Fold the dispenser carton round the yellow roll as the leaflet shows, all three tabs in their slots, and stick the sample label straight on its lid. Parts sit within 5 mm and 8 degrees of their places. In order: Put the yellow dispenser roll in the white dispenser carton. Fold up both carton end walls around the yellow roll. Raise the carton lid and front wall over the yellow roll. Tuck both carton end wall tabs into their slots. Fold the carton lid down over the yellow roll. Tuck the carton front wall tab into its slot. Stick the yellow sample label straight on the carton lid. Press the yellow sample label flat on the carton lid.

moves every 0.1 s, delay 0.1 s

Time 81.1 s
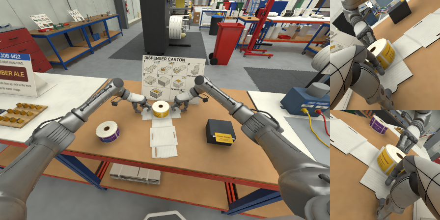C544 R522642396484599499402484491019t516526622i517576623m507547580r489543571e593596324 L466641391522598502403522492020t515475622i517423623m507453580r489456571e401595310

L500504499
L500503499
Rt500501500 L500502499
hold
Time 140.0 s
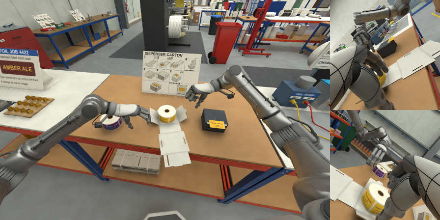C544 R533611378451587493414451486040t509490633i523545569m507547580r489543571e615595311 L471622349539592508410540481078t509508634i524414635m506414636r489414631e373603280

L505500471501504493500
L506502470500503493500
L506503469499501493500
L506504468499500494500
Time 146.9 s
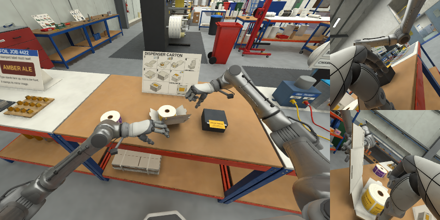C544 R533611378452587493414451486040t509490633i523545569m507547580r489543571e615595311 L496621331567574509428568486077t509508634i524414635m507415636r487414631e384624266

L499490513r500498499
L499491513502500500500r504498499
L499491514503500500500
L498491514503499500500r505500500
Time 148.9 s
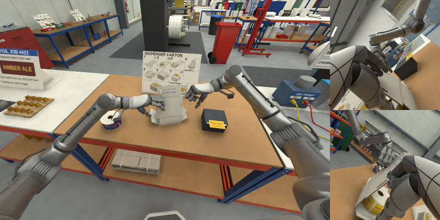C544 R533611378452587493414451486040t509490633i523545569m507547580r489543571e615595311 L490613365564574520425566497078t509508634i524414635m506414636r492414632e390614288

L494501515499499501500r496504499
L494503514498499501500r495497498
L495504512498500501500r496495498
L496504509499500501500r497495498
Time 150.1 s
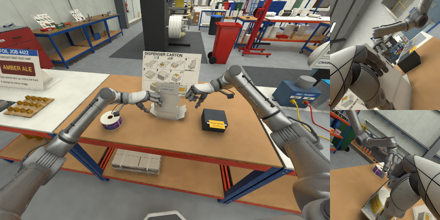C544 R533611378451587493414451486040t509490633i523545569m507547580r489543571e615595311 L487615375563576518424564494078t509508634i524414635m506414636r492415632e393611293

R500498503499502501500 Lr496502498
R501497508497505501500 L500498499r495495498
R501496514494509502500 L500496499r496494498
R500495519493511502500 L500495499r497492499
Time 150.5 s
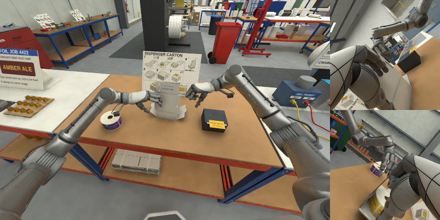C544 R534611380450586492414450492040t509490633i523545569m507547580r489543571e615595311 L487615375563576518424564494078t509508634i524414635m506414636r487417630e393611293

R498495520493512502500 L500495499r501490500
R496495518493512502500 L500495499r505494501
R495496516493512503500 L500494499r505500502
R493497515493512503500 L500494498r505505502
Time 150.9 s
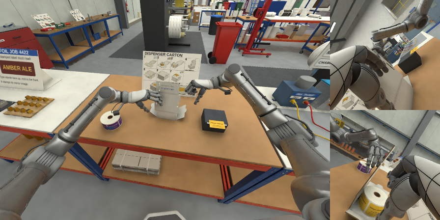C544 R533609389446584491416447513040t509490633i523545569m507547580r489543571e613595313 L487613375563576518424564494078t509508634i524414635m506414636r489408630e393610294

R492499513493511503500 L501495498r503505502
R490499511493510503500 L501495499r501507501
R487499511493507503500 L501495499r497508500
R484499511494503504500 L500496499r496506499
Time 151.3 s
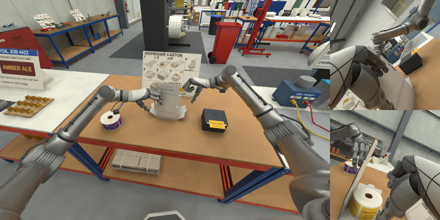C544 R529609395441580490422446531040t509490633i523545569m507547580r489543571e611596314 L488611374563576518424564494078t509508634i524414635m506414636r492416633e393609294

R480500510494501504500 L500496499r496500498
R479500510493501504500 L500496499r495495498
R478500509493501504500 L500495499
R477500508494501503500 L500495499r498492499
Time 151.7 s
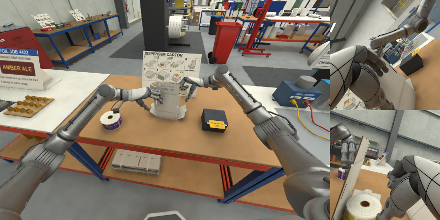C544 R520609399436575483426445538040t509490633i523545569m507547580r489543571e603596319 L488610374563576518424564494078t509508634i524414635m506414636r486417630e393609295

R478502507495501503500e480497512 L501495498r502490500
R479502505496501502500 L501495498r504492501
R479505504497501501500 L501496499r505499502
R480508504 L501496499r505505502
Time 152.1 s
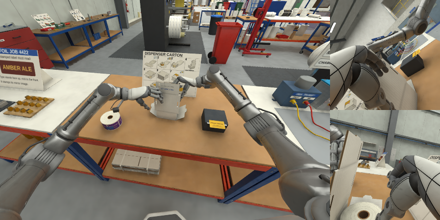C544 R511610402433571478428446543040t509490633i523545569m507547580r489543571e596595323 L488608374563576518424564494078t509508634i524414635m506414636r488407631e393608295

R485511502499500501500 L501495499r504506502
R490512501 L501495499r501509501
R494511500 L501496499r498510499
R497509500 Lr496507499
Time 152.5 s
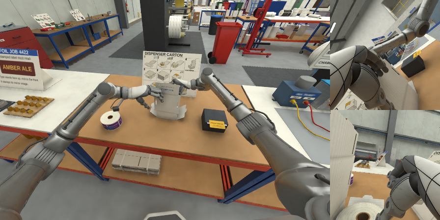C544 R505615404432570477428445543040t509490633i523545569m507547580r489543571e589597325 L489607374563576518424564494078t509508634i524414635m506414636r492415633e393607296

R499505499 L500498499r496500498
Lr495495498
L500499499
Lr497492499
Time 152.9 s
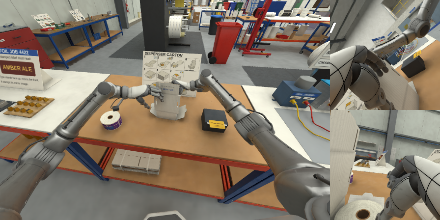C544 R505617404433570477428446544040t509490633i523545569m507547580r489543571e588598325 L489606374563576518424564494078t509508634i524414635m506414636r487417630e393607296

Lr501490501
Lr504492501
R499501499 Lr505498502
R499502499 Lr505505502
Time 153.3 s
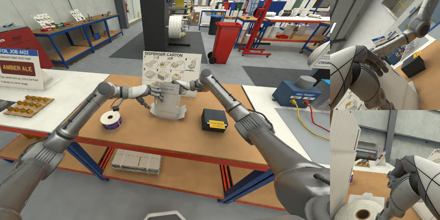C544 R505617404433570477428446544040t509490633i523545569m507547580r489543571e588598325 L489606374563576518424564494078t509508634i524414635m506414636r488408631e393607296

R500503498500500500500 Lr504506502
R500504498 Lr501509500
R499505499 Lr498510499
Rt500499500 Lr496506499
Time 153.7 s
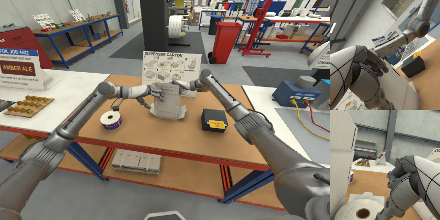C544 R505617404433571476428447544038t509492633i523545569m507547580r489543571e588598326 L489606375563576518424564494078t509508634i524414635m506414636r492415632e393607296

Lr496501498
R499505499 Lr495495498
Lr496494498
Lr498491500
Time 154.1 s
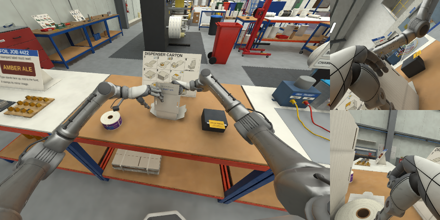C544 R505617404434571476427447544038t509492634i523545569m507547580r489543571e587597326 L489606375563576518424564494078t509508634i524414635m506414636r487417630e393607297

Lr501490501
Lr505494501
Lr505499502
L500499501r505505502
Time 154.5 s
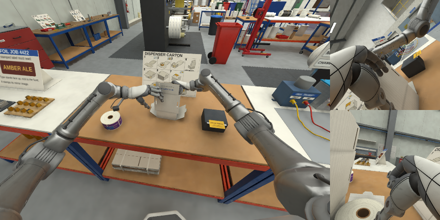C544 R505617405434571476427447544038t509493634i523545569m507547580r489543571e587597326 L489606375563576518424564494078t509508634i524414635m506414636r489408631e393607297

L501499503r503506502
L501500505r500509500
L501502506r497510499
L500502506r496506499
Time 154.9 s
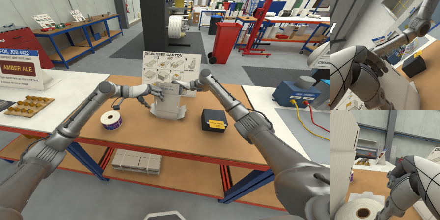C544 R505617405434571476427447544037t509493634i523545569m507547580r489543571e587597326 L489606376563576518424564494078t509508634i524414635m506414636r492416632e393607298

L500502506r496500498
L501502507r495495498
L502502506r496494498
L502502506r499491500
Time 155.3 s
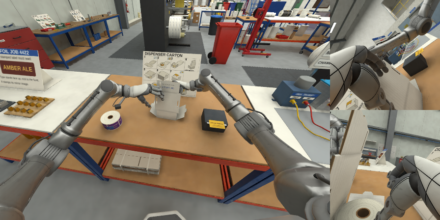C544 R505617405434571476427447544037t509493634i523545569m507547580r489543571e587597326 L489607379563576518424564494078t509508634i524414635m506414636r486417630e395607299

L502502506r503489501
L501501505r504493501
L500501503r505499502
Lr505505502
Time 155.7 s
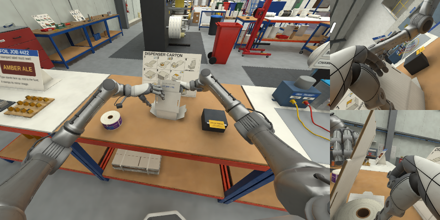C544 R505617405434571476427447544037t509493634i523545569m507547580r489543571e587597326 L490608382563576518424564494078t509508634i524414635m506414636r489408630e397606301

Lr503506502
Lr499509500
L500500500r496511499
Lr496508499
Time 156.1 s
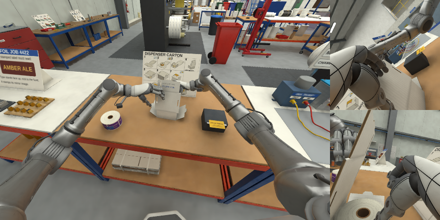C544 R505617405434571476427447544037t509493634i523545569m507547580r489543571e587597326 L490608382563576518424564494078t509508634i524414635m506414636r492415632e397606301

Lr496502498
L500500501r495495498
hold
Lr498491500
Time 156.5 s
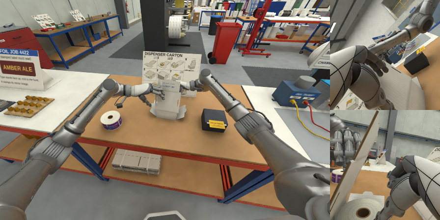C544 R505617405434571476427447544037t509493634i523545569m507547580r489543571e587597326 L490608382563576518424564494078t509508634i524414635m506414636r486418630e398606301

Lr502489501
L500500500r504491501
Lr505496501
Lr505503502
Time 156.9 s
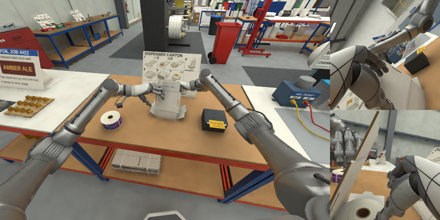C544 R505617405434571476427447544037t509493634i523545569m507547580r489543571e587597326 L490608382563576518424564494078t509508634i524414635m506414636r488408631e398606301

Lr504506502
Lr502505501
hold
Lr500502500
L500500501
L500500503
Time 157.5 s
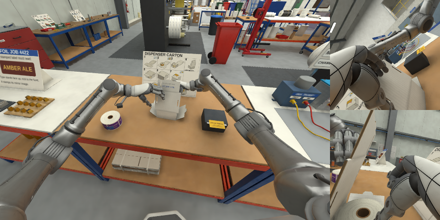C544 R505617405434571476427447544037t509493634i523545569m507547580r489543571e587597326 L490608382563576518424564494077t509508634i524414635m507414636r493412632e398606301

L500500505
L501501507
L501502508
L501503507
